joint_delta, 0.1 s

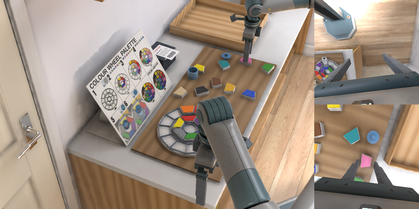R joints 67 77 -75 105 -97 84 25, 503 -529 54, 0 0 -100, 2 -100 0, 56. L joints 117 78 -85 122 -68 113 -132, 404 446 334, 0 0 -100, 0 100 0, 128. Torso joints 659. Base. Camera 236 1160 1302, 29 -67 -68, -93 -38 -3

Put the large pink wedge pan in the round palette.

R495497498497497494500500 B500500500
